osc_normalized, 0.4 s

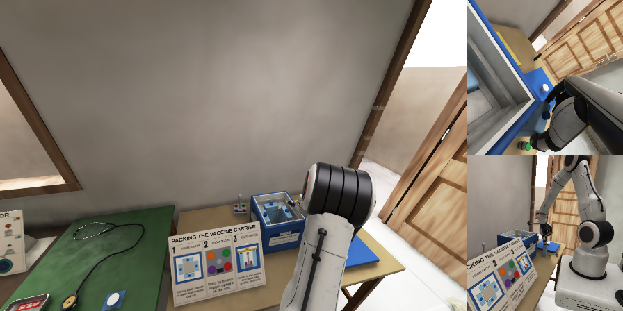R 374 -452 151, -25 -4 -97, 16 -99 0, 59, tips 21 11 177, 21 121 178, 9 62 105, -14 57 94, -30 56 85. Base. Camera 28 128 900, 84 -26 -47, -30 -96 0

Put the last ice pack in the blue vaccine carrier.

[0.005, 0.001, 0.035, 0.000, 0.000, 0.000, 0.41, 0.006, 0.135, -0.013, 0.011, -0.118, -0.012, 0.000, -0.003, -0.048, 0.001, -0.002, -0.040, 0.004, 0.007, -0.036, 0.000, 0.000, 0.000]
